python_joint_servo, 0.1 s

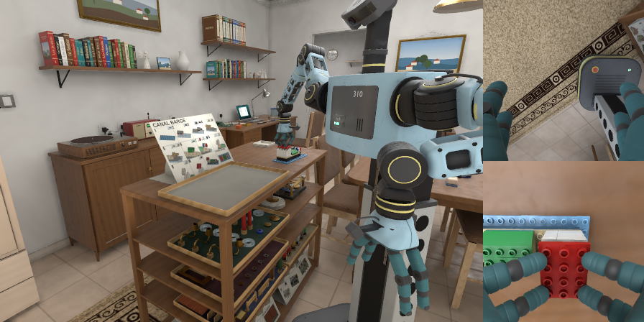R joints 22 138 -102 101 -26 38 68, 7 -645 81, -1 3 -100, 83 55 1, 29, tips 19 -21 109, 19 23 109, -19 21 109, -19 -22 109. L joints 71 101 -91 137 -102 74 -52, 282 344 69, 0 0 -100, 0 -100 0, 112, tips 19 66 131, 19 -66 131, -19 -66 131, -19 66 131. Torso joints 736. Base. Camera 655 675 421, -28 -92 -27, -96 29 -2
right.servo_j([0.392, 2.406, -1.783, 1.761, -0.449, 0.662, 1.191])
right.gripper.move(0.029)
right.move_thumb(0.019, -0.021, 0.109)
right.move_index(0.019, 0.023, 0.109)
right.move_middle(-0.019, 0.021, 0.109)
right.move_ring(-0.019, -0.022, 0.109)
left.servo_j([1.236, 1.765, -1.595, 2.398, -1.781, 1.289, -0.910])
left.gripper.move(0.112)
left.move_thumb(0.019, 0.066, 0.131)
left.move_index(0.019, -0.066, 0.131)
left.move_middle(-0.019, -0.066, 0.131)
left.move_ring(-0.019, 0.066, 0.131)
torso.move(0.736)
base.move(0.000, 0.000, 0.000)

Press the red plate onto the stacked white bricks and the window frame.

right.servo_j([0.398, 2.397, -1.792, 1.758, -0.448, 0.655, 1.187])
right.gripper.move(0.014)
right.move_thumb(0.019, -0.019, 0.107)
right.move_index(0.019, 0.021, 0.108)
right.move_middle(-0.019, 0.016, 0.106)
right.move_ring(-0.019, -0.018, 0.108)
